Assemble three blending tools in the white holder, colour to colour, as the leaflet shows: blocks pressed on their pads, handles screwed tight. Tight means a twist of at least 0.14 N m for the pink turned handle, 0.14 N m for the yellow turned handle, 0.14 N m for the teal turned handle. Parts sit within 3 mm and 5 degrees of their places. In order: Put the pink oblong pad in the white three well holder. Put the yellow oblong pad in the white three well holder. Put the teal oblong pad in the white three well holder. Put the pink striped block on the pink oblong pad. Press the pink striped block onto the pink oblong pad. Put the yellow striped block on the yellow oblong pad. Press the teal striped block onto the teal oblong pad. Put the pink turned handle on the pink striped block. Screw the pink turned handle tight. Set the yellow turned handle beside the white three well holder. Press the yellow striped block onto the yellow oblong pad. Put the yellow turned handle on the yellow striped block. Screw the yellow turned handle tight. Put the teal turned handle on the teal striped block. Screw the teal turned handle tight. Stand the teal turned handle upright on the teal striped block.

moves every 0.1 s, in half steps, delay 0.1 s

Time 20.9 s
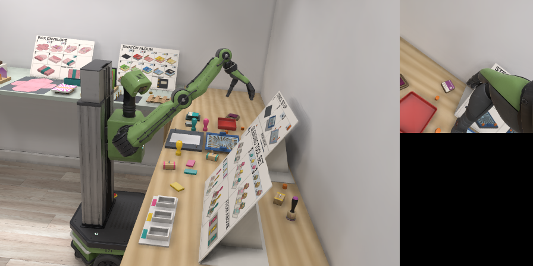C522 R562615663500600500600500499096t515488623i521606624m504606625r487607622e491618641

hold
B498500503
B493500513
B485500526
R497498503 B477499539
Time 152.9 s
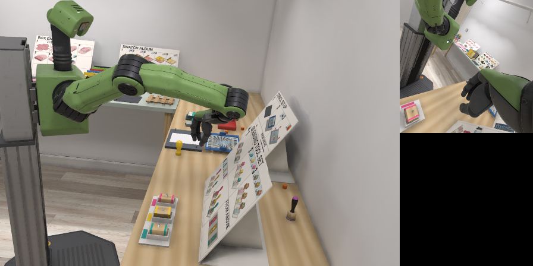C522 R514608505490598518448480583015t515532624i524562625m506562625r490541566e465553477

B513501585
B513501587
R499498501499498499500 B513501588
B513501588
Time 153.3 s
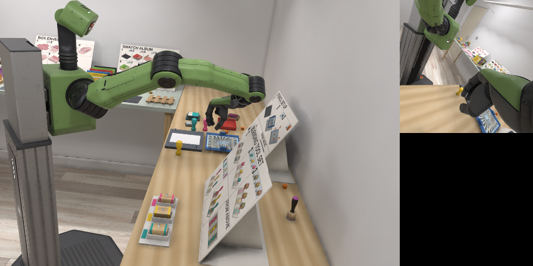C522 R527608543486598515430480568015t515532624i524562625m506562625r490541566e486553504

R499500501500500500500 B513501587
B513501585
B512501584
B512501581
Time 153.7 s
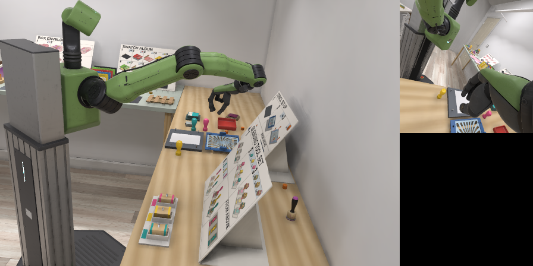C522 R529608585483598511415480548015t515532624i524562625m506562625r490541566e499553537

B511501577
B511501573
B510501568
B510501562
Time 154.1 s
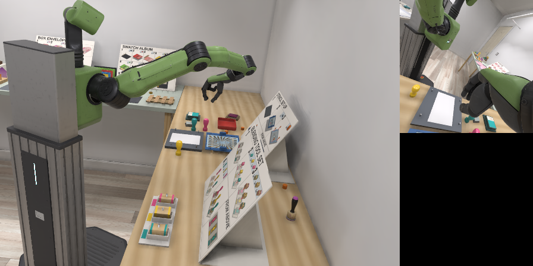C522 R522608622481598507406480527015t515532624i524562625m506562625r490541566e504553568

R500498500 B509501556
B508501549
B506501543
R500500497 B505501535
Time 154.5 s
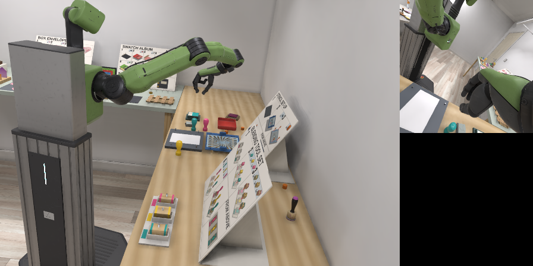C522 R511608650480598503403480510015t515532624i524562625m506562625r490541566e502553596

B504501528
R501500499 B503501519
B502501512
R501498499
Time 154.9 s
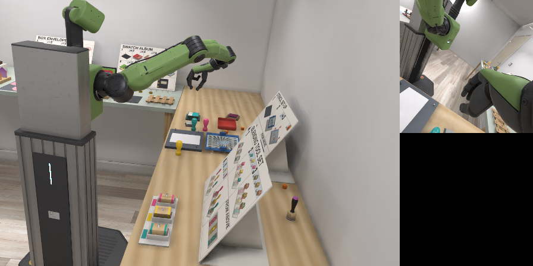C522 R505608660480598502402480503015t515532624i524562625m506562625r490541566e501553604

R500498497
hold
hold
hold
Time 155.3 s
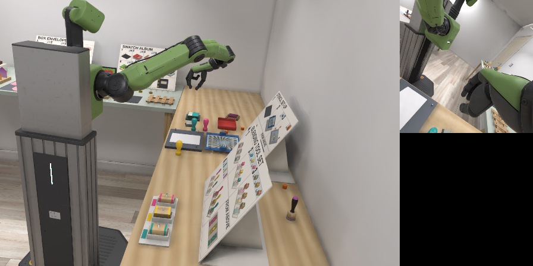C522 R504608661480598502402480502015t515532624i524562625m506562625r490541566e501553605

B500500500
Rt500498501i500503501m500499499
Rt500487503i499516503m499490490
Rt499471502i498531502m499482473
Rt500463499i496535498m500482461
Rt500468496i492528495m501494463
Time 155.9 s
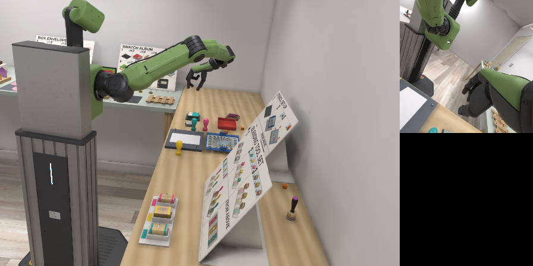C522 R504608661480598502402480502029t515520627i523578629m505551614r490541566e501553605

Ri494515496m501500477
Ri496507498m500501489
Rm500500496
Ri499500500
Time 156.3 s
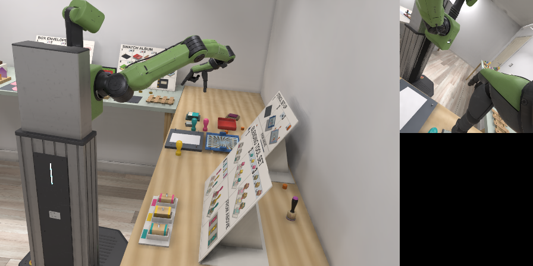C522 R504608661480598502402480502071t515489623i516606624m506544576r490541566e501553605

hold
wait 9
R510516504499504499500t500508502i500495502
R521538510499508496500t500511502i500491502
R534564518496514493500i500489501
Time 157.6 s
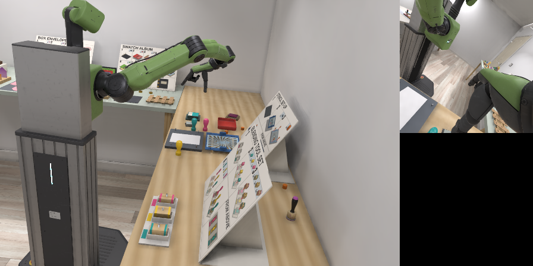C522 R506610661481598502402480504067t515491624i515603625m506544575r490541566e501555606

R545580521493518487500t500509500i500487500
R552590517493518484500t500511500i500490500
R552588511495516483500t500510500i500488500
R545578507495514486500t500512500i500490500
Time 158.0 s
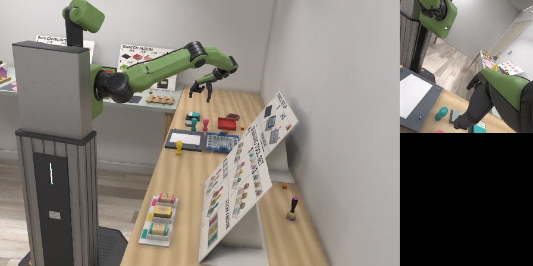C522 R515627664489599499402489516046t515505625i515588626m506544575r490541566e503563612

R537562504496512487500t500511500
R527544502497508489500i500495500
R518530499499506493500t500502500i500496500
R510516499t500502500
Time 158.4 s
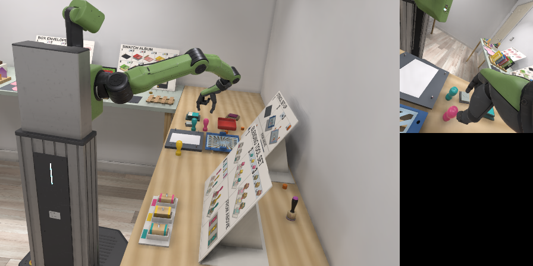C522 R522638665496600497403497523030t515516625i515579625m506544575r490541566e504568614

Rt501506499i501492499m500500499r500500499
R500498503499500499500t500501500i500499500m500500499r500499500
Rm500499500
Rm500500501
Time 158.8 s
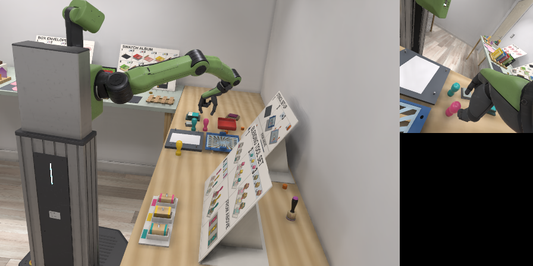C522 R524640664498600496403499525023t515520624i516573625m506544574r490540566e504569615

hold
Rr500501500
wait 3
R500514497501498499500
R502530493503498500500
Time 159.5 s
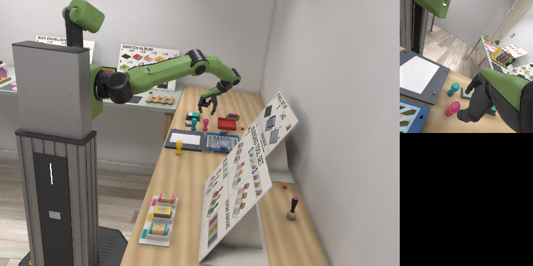C522 R524640665498600496403499525027t515517625i515576625m506544575r490541566e504569615

R503536492504498499500
R503532494
R500526494503496497500
R499522496504496499500
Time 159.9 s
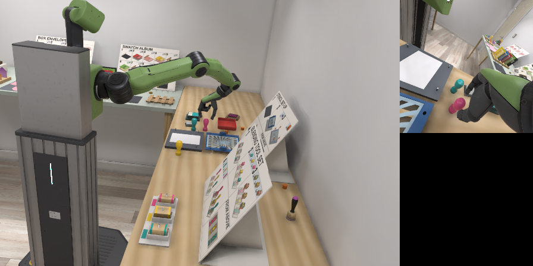C522 R524646663499600498403500523027t515517625i515576625m506544575r490541566e505571614

R499514499
R500508500500502500500
R500504500500504500500
hold
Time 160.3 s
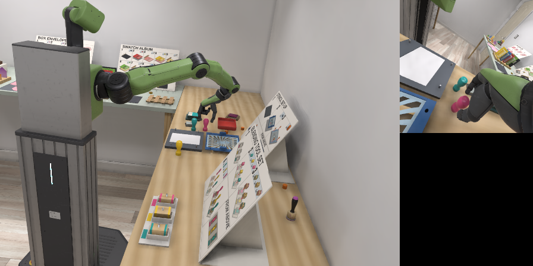C522 R524650663500600500403500522027t515517625i515576625m506544575r490541566e505572614

hold
R499500501
Rt500506500i499495500
hold
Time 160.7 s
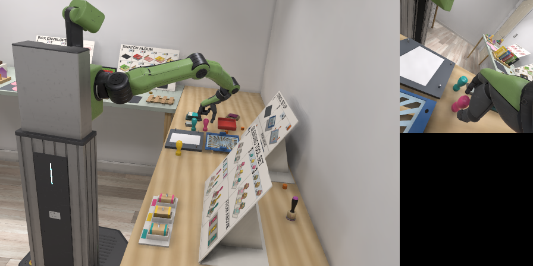C522 R524650663500600500403500523026t515518625i515575625m506544575r490541566e505572613

R500500500t500506500i500495500
Rt500505500i500494500
Rt500505500i500494500
Rt500505500i500494500
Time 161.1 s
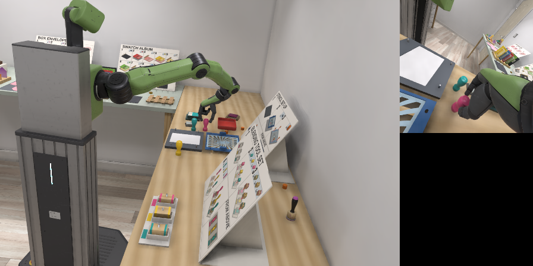C522 R524650663500600500403500523017t515525625i515569626m506544575r490541566e505572613

Rt500505500i500494500
Rt500504499i500495499m500500499r500500499
Rt501509497i502491497m500500497r500500498
Rt501514496i502487496r500500497
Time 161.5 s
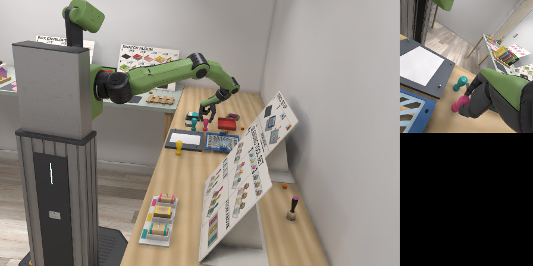C522 R524650663500600500403500523014t515526625i515566626m506544574r490541566e505572613

Rm500500497r500500497
Rt501514496m500500497r500500497
Rm500500497r500500497
Ri502487496m500500497r500500497
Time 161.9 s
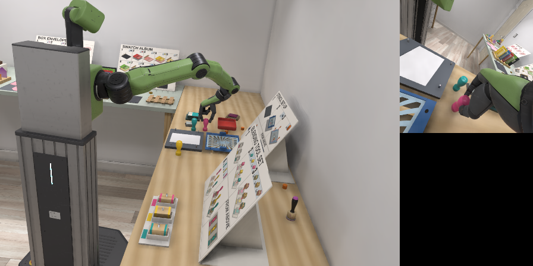C522 R524650663500600500403500523012t515527624i515566625m506544570r490541562e505572613

hold
R500492500499500501500t501513497m500500497r500501497
R500480503496500501500
R498462507496500501500
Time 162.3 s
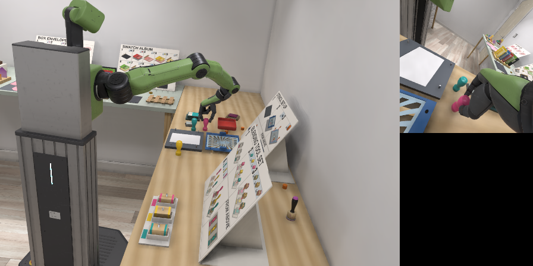C522 R524649663499600499403499523013t515527624i515565625m506544567r490541559e505572613

R496444510497500503500i502488497m500500497r500501498
R483432517501498504500
R460426527510494504500
R440426536515490505500m500501498r499501499
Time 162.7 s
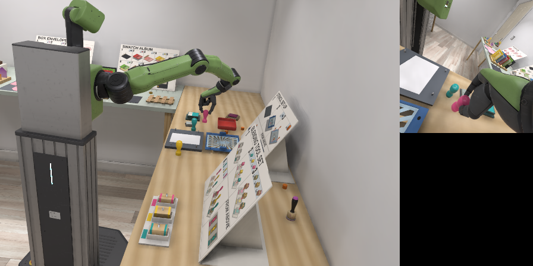C522 R520636667497600501402497521013t515527624i515566625m506544564r490542556e503565614

R429426533518488505500
R425424525518488505500
R423422518520488503500
R425422511518488502500
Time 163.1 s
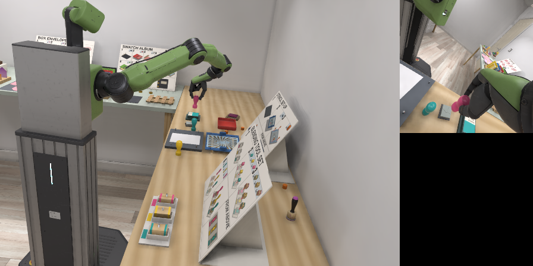C522 R507622673495599512401493513013t515527624i515566625m506545562r489543556e501557610

R426420501518488502500
R428420494517488500500
R424424487517488500500
R423430483518488499500
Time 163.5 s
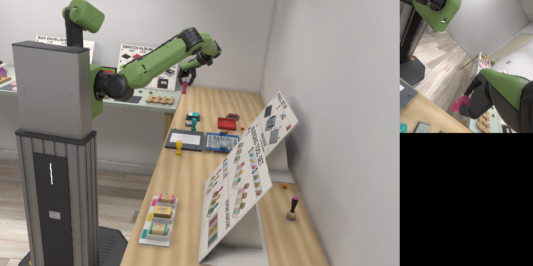C522 R489603674493597525400492502013t515527624i515566625m506545562r489543556e496543598

R425438477517488498500
R438450476513490499500
R455466479510494499500
R473482487506496500500t502514496
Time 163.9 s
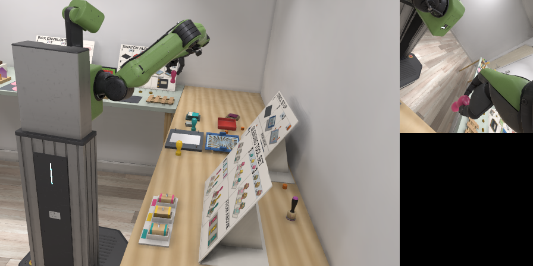C522 R477593670493594534400494496013t515527624i515566625m506545562r489543556e493538590

R490494493
hold
hold
hold
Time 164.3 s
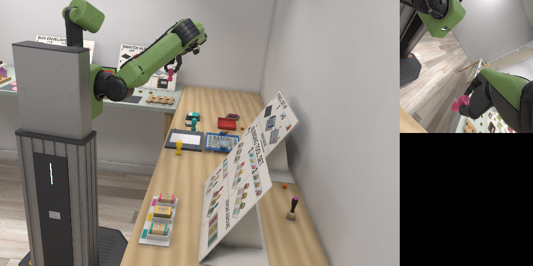C522 R475591669493593535400494494013t515528624i515566625m506545562r489543556e492537587

hold
hold
B503500495
B508500487
B515500477
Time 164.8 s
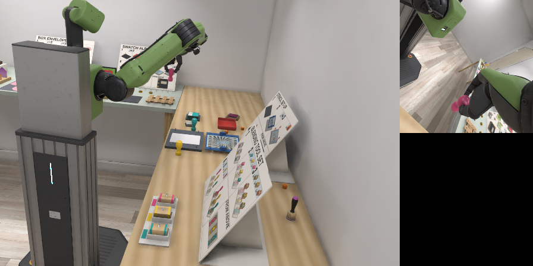C522 R476591669493593535400494495013t515528624i515566625m506545562r489543556e492537587

B521499467
B527499457
B532499449
B536498443
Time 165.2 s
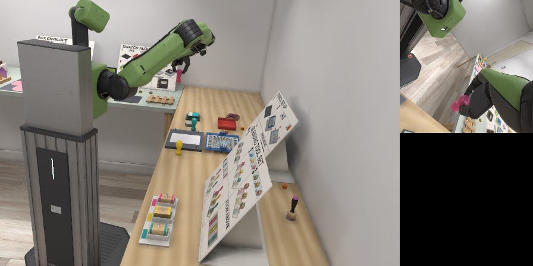C522 R487591668496593536400494505013t515528624i515566625m506545562r489543556e495537586

R501500501 B541497435
B545497429
B548497425
R501500501 B550496421
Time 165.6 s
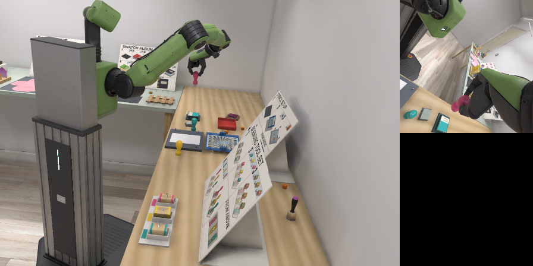C522 R508591664503593536403494524013t515528624i515566625m506545562r489543556e500537581

B553496418
B554496417
Rt502513497i501486496 B554496417
B553496416
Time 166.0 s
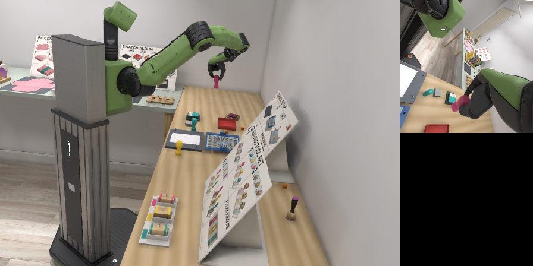C522 R536591651513593533413494549013t515528624i515566625m506545562r489543556e506537573

B553496417
B551496421
B549496425
B545496431
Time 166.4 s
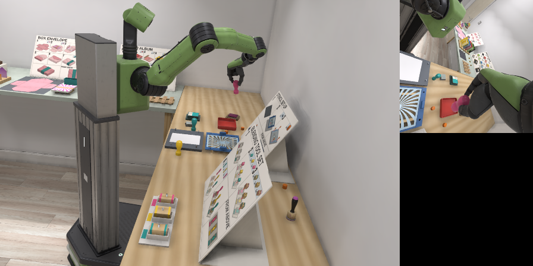C522 R557591635520593529427494568013t516527624i515566625m506545562r489543556e510537566

B541497436
B537497444
B532498451
B527498459
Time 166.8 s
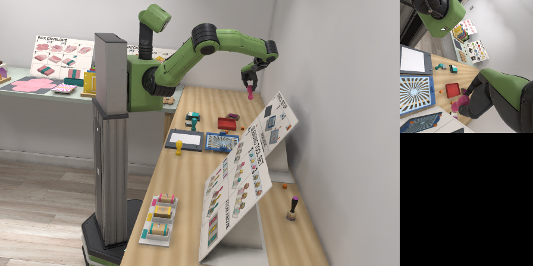C522 R569591619525593526440494580013t516527624i515566625m506545562r489543556e511537559

B521499469
B515499477
B509499486
R497500503 B504499492
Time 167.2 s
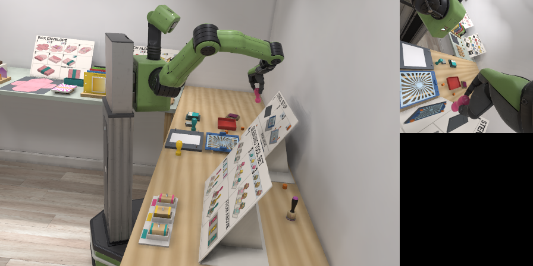C522 R574591613527593524446494584013t516527624i515566625m506545562r489543556e511537558

B500499491
B499499483
R499498499 B500499471
B500499461
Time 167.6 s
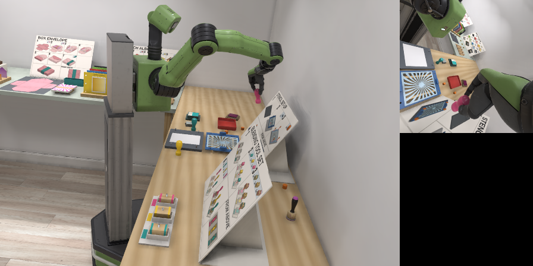C522 R573591607528593522450494586013t516527624i515566625m506545562r489543556e508537555

Rt500513496i502487496 B500499452
B500499444
B500499436
B500499430
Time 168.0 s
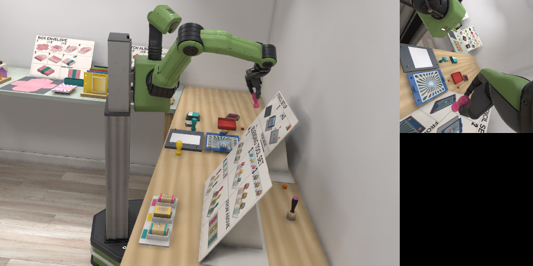C522 R567591590530593519461494592013t515527624i515565625m506545562r489543556e498537548

B500499425
R499498499 B499499421
B499499418
B499499416
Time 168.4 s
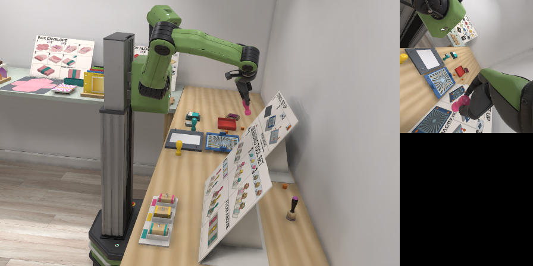C522 R553591564534593512483494598013t515527624i515565625m506545562r489543556e477537539

B500499416
R501500501 B499499418
B499499420
B499499424
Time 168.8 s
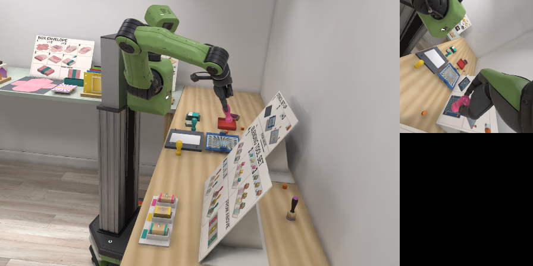C522 R528591538536593502509494599013t515527624i515565625m506545562r489543556e445537534

B500499428
B499499436
B499499444
B499499452
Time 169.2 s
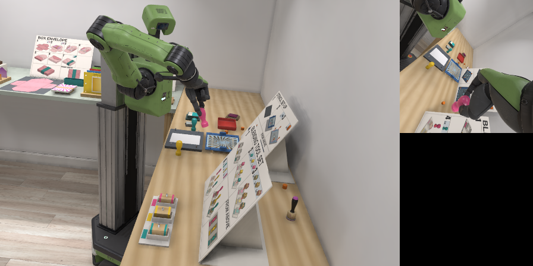C522 R509591525536593496526494596013t515527624i515565625m506545562r489543556e429537535

B499499460
R501500501 B499498471
B499498481
hold
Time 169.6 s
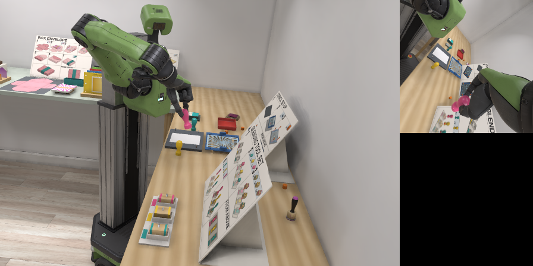C522 R496591519535593492537494593013t515527624i515565625m506545562r489543556e416537538

R501502501
hold
R501500501
hold
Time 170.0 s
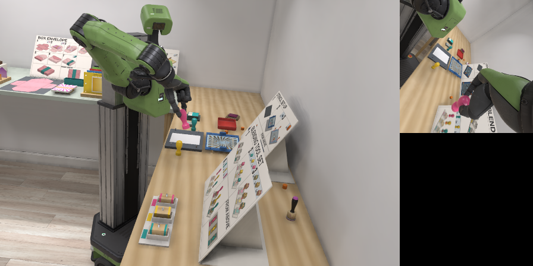C522 R496591519535593492537494593013t515527624i515565625m506545562r489543556e414537538

hold
hold
B500500500
R500508500e500510500
